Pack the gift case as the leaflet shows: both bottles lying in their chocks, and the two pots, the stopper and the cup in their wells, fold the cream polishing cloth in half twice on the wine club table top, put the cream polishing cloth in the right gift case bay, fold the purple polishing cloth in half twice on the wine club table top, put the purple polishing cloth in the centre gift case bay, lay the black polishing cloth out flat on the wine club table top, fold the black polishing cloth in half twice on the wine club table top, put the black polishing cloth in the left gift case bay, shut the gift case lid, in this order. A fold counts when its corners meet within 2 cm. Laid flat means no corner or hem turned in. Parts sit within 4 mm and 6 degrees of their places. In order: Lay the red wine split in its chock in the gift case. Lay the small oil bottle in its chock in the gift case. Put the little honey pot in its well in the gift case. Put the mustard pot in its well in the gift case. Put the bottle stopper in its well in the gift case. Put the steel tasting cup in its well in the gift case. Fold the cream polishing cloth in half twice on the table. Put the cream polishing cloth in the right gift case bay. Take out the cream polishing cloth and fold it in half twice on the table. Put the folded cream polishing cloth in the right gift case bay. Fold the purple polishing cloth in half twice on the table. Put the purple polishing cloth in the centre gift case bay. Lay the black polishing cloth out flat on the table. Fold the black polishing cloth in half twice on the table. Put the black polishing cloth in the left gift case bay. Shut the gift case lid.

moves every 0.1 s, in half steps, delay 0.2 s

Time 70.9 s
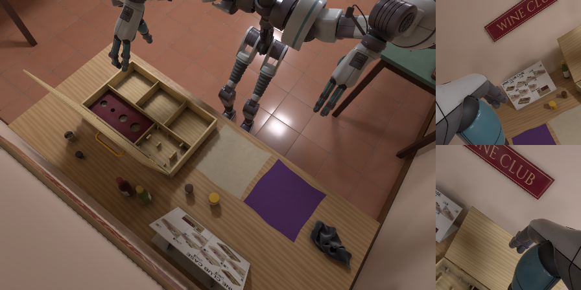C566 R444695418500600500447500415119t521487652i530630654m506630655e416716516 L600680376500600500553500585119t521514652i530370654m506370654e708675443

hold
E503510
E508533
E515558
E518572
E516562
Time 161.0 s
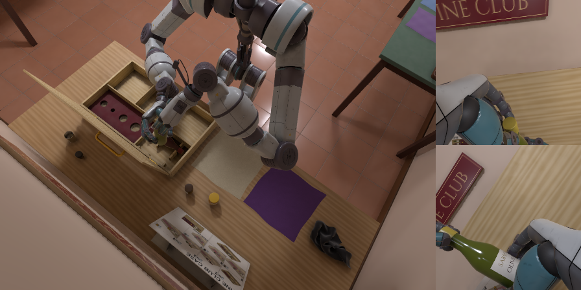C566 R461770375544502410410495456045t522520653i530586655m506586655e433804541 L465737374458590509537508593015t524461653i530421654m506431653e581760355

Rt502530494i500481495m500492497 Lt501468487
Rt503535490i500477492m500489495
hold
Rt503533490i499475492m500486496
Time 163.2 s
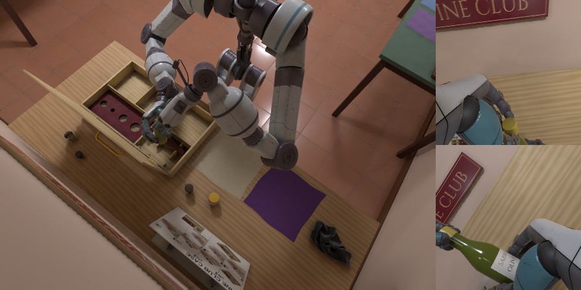C566 R461771375544502410410496456033t522529652i530583654m506582654e434804541 L465737374457590509537508593022t523465652i530418654m505428653e581760355

Lt499510501i500490500m501487501
Lt500505500i500494500
Lt500502500i500498500
Li500501500m500498500
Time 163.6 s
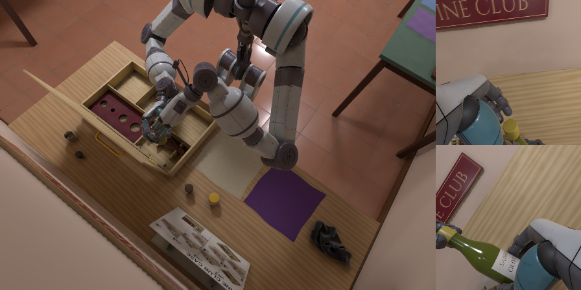C566 R461771375544502410410496456033t521529652i530582654m506582654e434804541 L464737374457590509537508593051t521477653i530405654m505409654e581760355

Li500502500
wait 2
L507480500499498498500t500501500m500499500e504470485
L516460498t500502500i500499500m500498500e514438472
L528442494502500499500t500503500i500498500e537412463
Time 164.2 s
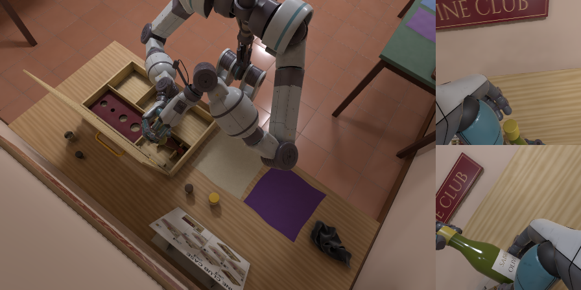C566 R461771375544502410410496456033t521529652i530582654m506582654e434804541 L464737374457590509537508593055t521480653i530404654m506404655e581760355

L538446487504504499500e560412467
L548464478506514501500m500499500e585446481
L553486471508524501500e602488500
L556502464510530503500e611512513
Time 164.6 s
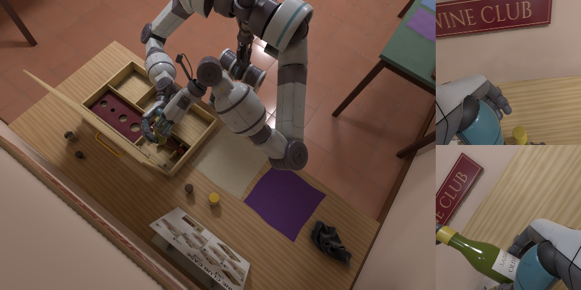C566 R461771375544502410410496456033t521529652i530582654m506582654e434804541 L469727372458590509537508593059t521482653i530402654m506402655e588745348

L555504460511530505500e611512521
L553512461511530505500
L553512464511530505500
L555514463511530505500
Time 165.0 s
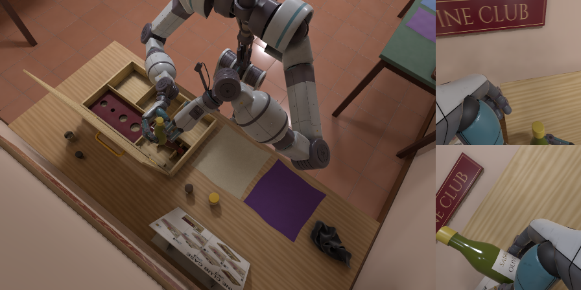C566 R461771375544502410410496456033t521529652i530582654m506582654e434804541 L480726366460589522553503585060t521482653i530402654m506402655e609744350

L555514460510530503500
Rt506533490m500487495 L554514458510530503500
L551516458510530503500
L548522458511528505500
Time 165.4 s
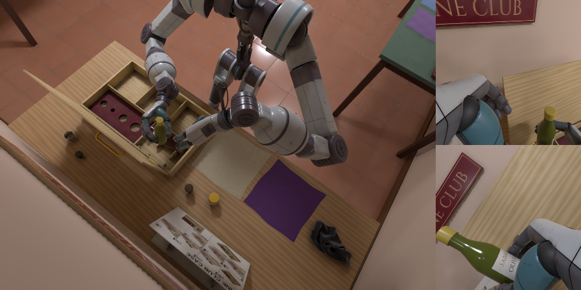C566 R461771375544502410410496456033t521529652i530582654m506582654e434804541 L491729359464586536570499572060t521482653i530402654m506402655e627745355

L545528460510528503500
L544542458510528500500
L539554455509526499500
L534564451510526497500
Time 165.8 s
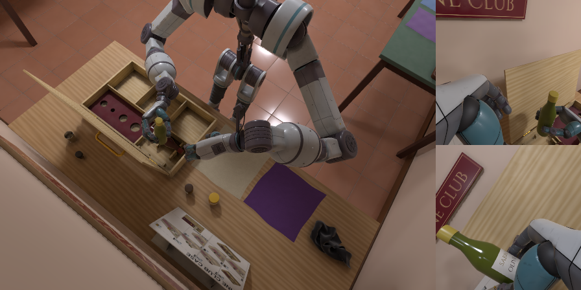C566 R461771375544502410410496456033t522529652i530582654m505581654e434804541 L502733351470582548583497556060t521482653i530402654m506402655e637746360

L531566450510526497500
L529570452510526497500
L529570454509524499500
L532572455508524497500
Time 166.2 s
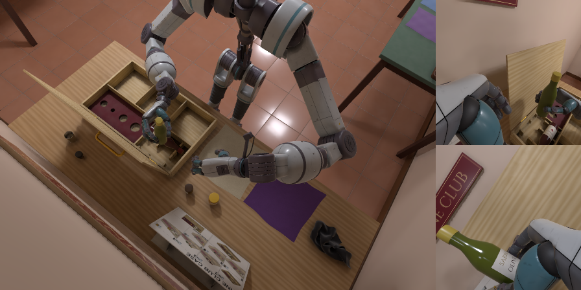C566 R461771375544502410410496456033t522529652i530582654m505581654e434804541 L510745342481579559592493539060t521482653i530402654m506402655e637751362

L533568456508524497500
L524554465506520498500
L515538477503514498500
L507518490
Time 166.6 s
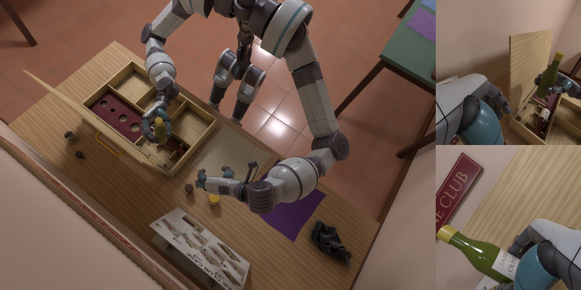C566 R461771375544502410410496456033t522529652i530582654m505581654e434804541 L516759333493575566597491522060t521482653i530402654m506402655e633756362

hold
hold
L500500500500500500500
L500500500
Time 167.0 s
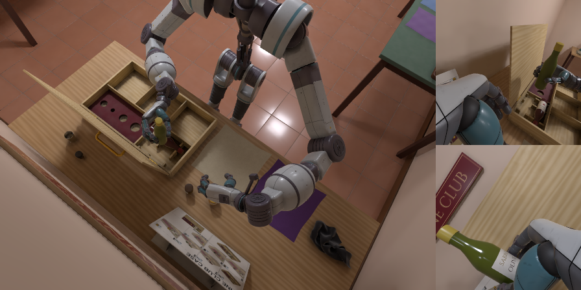C566 R461771375544502410410496456033t522529652i529582654m505581654e434804541 L519764330497574568598490515060t521482653i530402654m506402655e630757362

hold
R497502502504500505500
R495506506510498510500
R491510509513498515500
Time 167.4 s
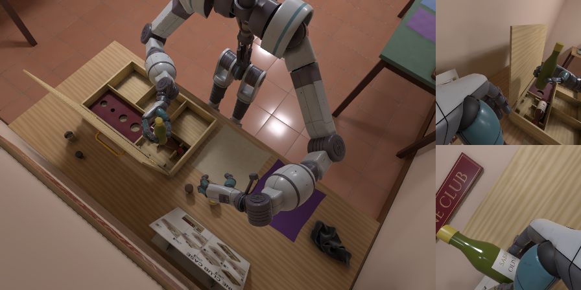C566 R461771375544502410410496456033t522529652i529582654m505581654e434804541 L519764330497574568598490515060t521482653i530402654m506402655e630757362

R488512511517498520500
R488516511520496520500e436444504
R488512511520496520500e437442501 L500500500
R488514511517496520500t503533490e443446500
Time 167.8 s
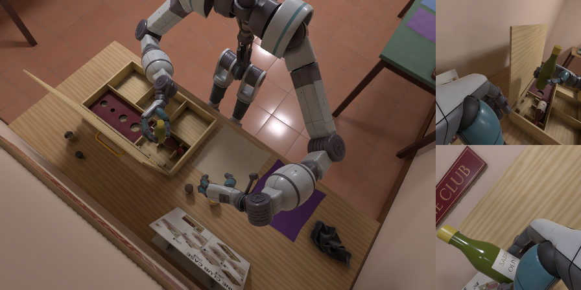C566 R459774377544514411411491455033t522529652i529582654m505581654e426798542 L519764330497574568598490515060t521482653i530402654m506402655e630757362

R491516511517496520500e450448499
R488514511520496520500
R490510510520496520500
R488516511520496520500
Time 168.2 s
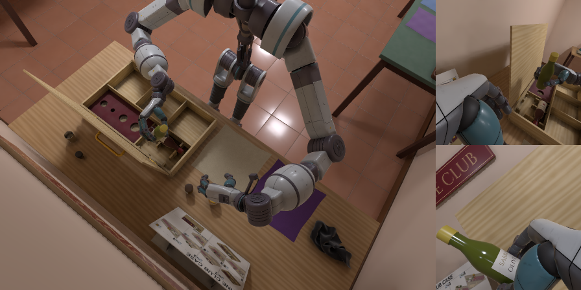C566 R457778379542531415414484451032t521529652i529582654m505581654e415788542 L519764330498574568598489515060t521482653i530402654m506402655e630758361

R489516513518496521500
R488510511517496520500
R491512511519498519500
R493514510520496520500
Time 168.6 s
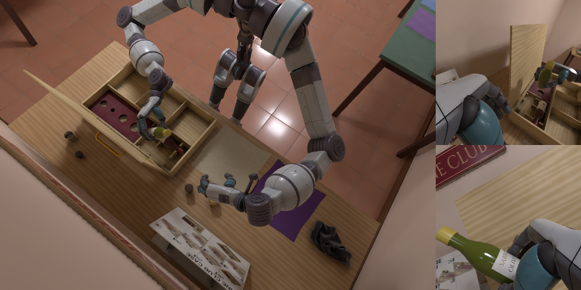C566 R455782381539548421418478447032t521529652i529582654m505581654e408779541 L519764330497574568598489515060t521482653i530402654m506402655e630757362

R493512510518496521500e473464487
R490514510517496520500e476464488
R491514511519496519500
R490514510520496520500
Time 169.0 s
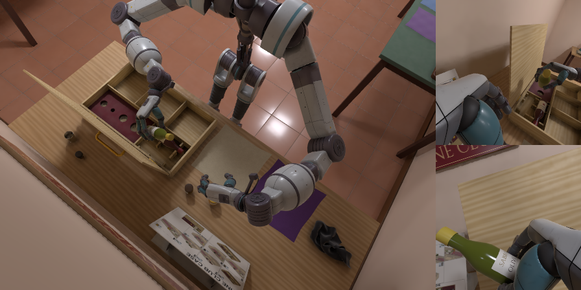C566 R452786384532562429423474442032t521529652i529582654m505581654e403772540 L519764330497574568598489515060t521482653i530402654m506402655e630757362

R491514509520498520500
R493516510519498519500
R493516510517496520500
R490514510518496521500
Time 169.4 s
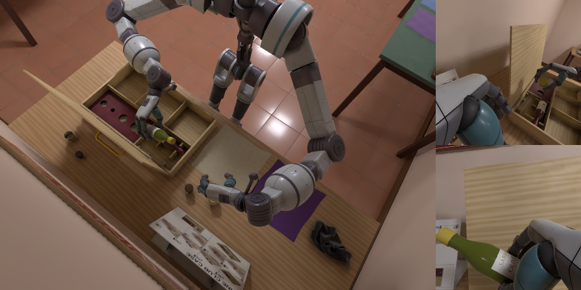C566 R450790386524575438428471437032t521529652i529582654m505581654e399767537 L519764330497574568598489515060t521482653i530402654m506402655e630757362

R490516510520498520500
R493516510519498519500e489484478
R493518510519496519500
R493516510517496520500
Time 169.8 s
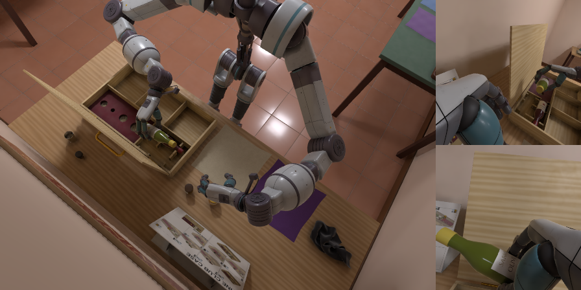C566 R448794388513585449433470432032t521529652i530582654m505581654e398765533 L519764330497574568598489515060t521482653i530402654m506402655e630757362

R494516509517496520500
R496516508519496519500t505533490
R493516507519498519500
R494520505519498519500
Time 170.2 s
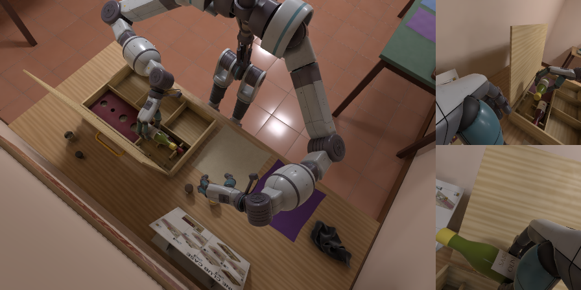C566 R446799391502592460440469427032t521529652i530582654m505581654e396763529 L519764330497574568598489515060t521482653i530402654m506402655e630757362

R494528502515498517500e499500471
R492536496510498510500
R488546494
R489550491
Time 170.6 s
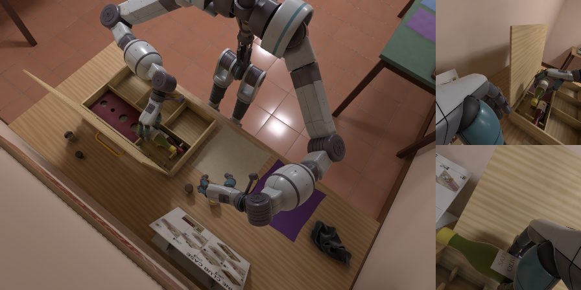C566 R444803392490595471445471422032t522529653i530582654m505581654e396763523 L519764330497574568598489515060t521482653i530402654m506402655e630757362

R491550491
R496538495
R499524496e504504502
R500510497
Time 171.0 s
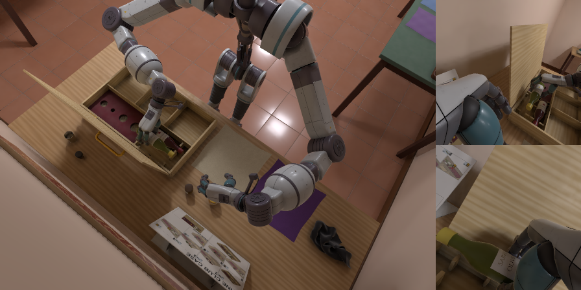C566 R442814391489596474446472421032t522529653i530582654m505581654e398767523 L519764330497574568598490515060t521482653i530402654m506402655e630757361

hold
hold
hold
hold
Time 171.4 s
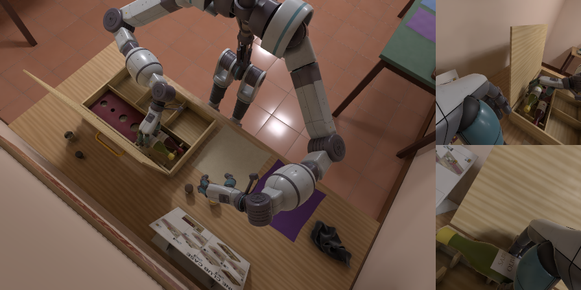C566 R442818390489596473446472421032t522529653i530582654m505581654e399767523 L519764330497574568598490515060t521482653i530402654m506402655e630757362

hold
R501496502
R501494502
hold
hold
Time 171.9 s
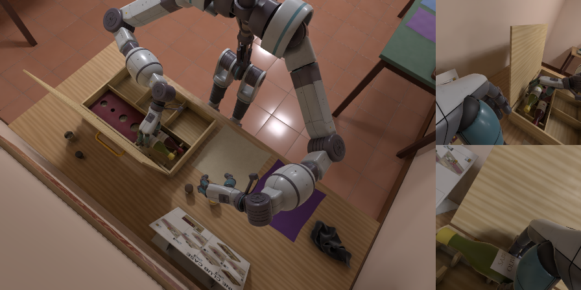C566 R442818390489596473446472421032t522529653i530582654m505581654e399767523 L519764330497574568598490515060t521482653i530402654m506402655e630757362

hold
R498500501
R500504503497500500500
R500508503496500498500t503534489m501489496
R500508503496500498500
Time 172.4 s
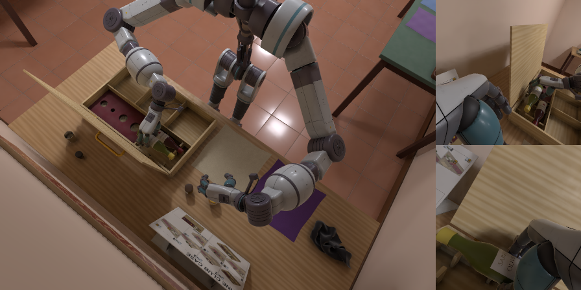C566 R441818390489596473446471421032t522529653i530582654m505581654e399767523 L519764330497574568598490515060t521482653i530402654m506402655e630757362

R497508502496500498500
R500508503
R500508503496498498500
R500508500
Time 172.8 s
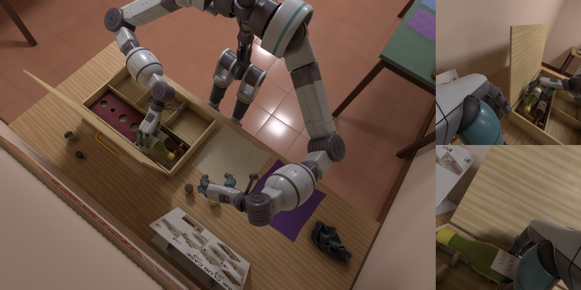C566 R441820391490595471445470422032t522529652i530582654m506581654e399768525 L519764330497574568598490515060t521482653i530402654m506402655e630757362

R498510501496500501500
R501510502497500500500
R500510503497500500500
R499506498
